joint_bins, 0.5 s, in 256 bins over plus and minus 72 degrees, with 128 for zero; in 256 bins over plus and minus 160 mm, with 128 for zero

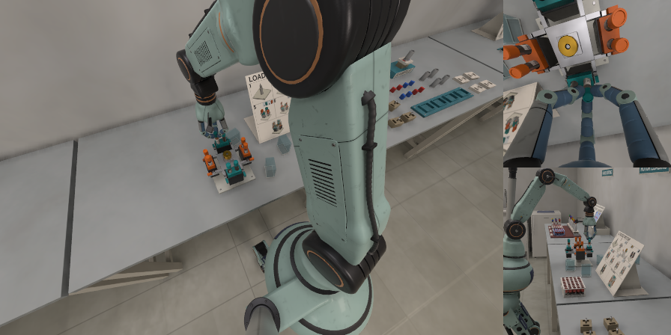R joints -15 20 97 -1 56 -28, 472 126 182, -1 1 -100, 72 69 0, 10, tips 0 -12 145, 12 7 146, -11 6 145. Torso joints 291. Base. Camera 32 182 665, 45 -21 -87, -42 -91 0

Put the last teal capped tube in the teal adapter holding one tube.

129 130 129 130 125 126 0 128 128 128 128 128 128 128 128 128 128 128 128 128
